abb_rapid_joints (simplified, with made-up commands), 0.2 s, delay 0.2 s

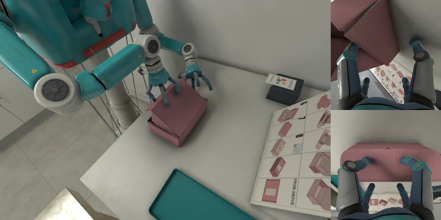R joints 55 14 -67 94 44 -94 36, 404 -5 149, 21 1 -98, 68 72 16, 83, tips 0 -48 123, 47 0 123, 0 48 123, -48 0 123. L joints 0 9 -5 89 65 -49 -66, 461 157 74, 58 -69 -44, -29 32 -90, 126, tips 0 70 123, 70 0 123, 0 -70 123, -69 0 123. Torso joints 612. Base. Camera 720 -349 605, -45 47 -76, 80 59 -11
T_ROB_R: MoveAbsJ [54.8,14.3,-66.6,94.1,43.6,-93.7,35.6], v10, fine, tool0;
T_ROB_R: g_MoveTo 83.3;
T_ROB_R: Set_thumb [0.0,-48.5,123.1];
T_ROB_R: Set_index [47.1,0.0,123.0];
T_ROB_R: Set_middle [0.0,48.3,123.1];
T_ROB_R: Set_ring [-48.2,0.0,123.3];
T_ROB_L: MoveAbsJ [0.4,8.6,-5.4,89.4,64.7,-49.4,-66.3], v10, fine, tool0;
T_ROB_L: g_MoveTo 126.1;
T_ROB_L: Set_thumb [0.0,69.9,123.4];
T_ROB_L: Set_index [69.6,0.0,122.9];
T_ROB_L: Set_middle [0.0,-69.6,122.9];
T_ROB_L: Set_ring [-69.4,0.0,122.9];
Set_torso [611.7];
Set_base [0.0,0.0,0.0];

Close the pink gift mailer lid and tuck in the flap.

T_ROB_R: MoveAbsJ [54.7,13.7,-67.4,91.5,42.4,-92.2,34.9], v60, fine, tool0;
T_ROB_R: g_MoveTo 84.0;
T_ROB_R: Set_thumb [0.0,-48.3,123.1];
T_ROB_R: Set_index [47.4,0.0,124.2];
T_ROB_R: Set_middle [0.0,48.6,123.1];
T_ROB_R: Set_ring [-48.6,0.0,123.3];
T_ROB_L: MoveAbsJ [0.3,8.7,-5.5,88.9,64.7,-49.0,-67.5], v20, fine, tool0;
T_ROB_L: Set_thumb [0.0,69.2,123.5];
T_ROB_L: Set_index [66.5,0.0,124.9];
T_ROB_L: Set_middle [0.0,-70.1,123.7];
T_ROB_L: Set_ring [-70.0,0.0,123.7];
